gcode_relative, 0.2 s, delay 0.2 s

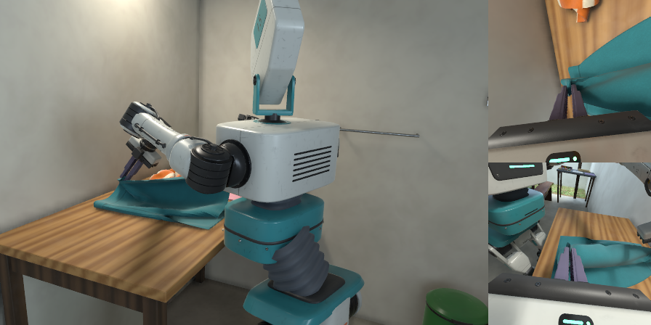R 408 -154 958, -31 79 -54, 93 36 0, 5. L 709 80 896, 58 23 -78, -73 -28 -62, 11. Base. Camera -545 769 1290, 66 -71 -23, -73 -69 4

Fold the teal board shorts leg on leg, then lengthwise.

T1 G91 G1 X4.1 Y-10.5 Z-23.8 A1.8 B0.9 C0.0 S0.0
T2 G91 G1 X2.8 Y-6.9 Z-13.3 A0.1 B-0.2 C0.0 S6.0
